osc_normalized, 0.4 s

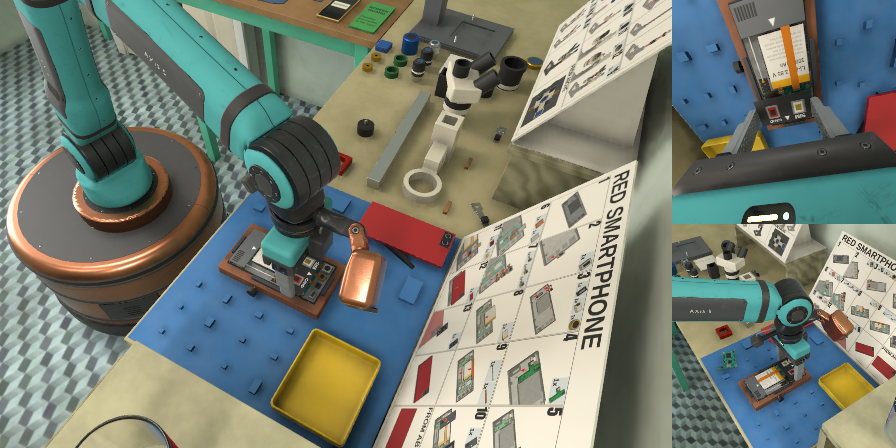R 785 -141 56, 0 0 -100, -6 100 0, 71. Camera 1005 -427 639, -30 53 -80, 86 52 2

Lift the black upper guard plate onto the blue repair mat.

[0.123, -0.407, -0.055, 0.000, 0.000, 0.000, -0.19]
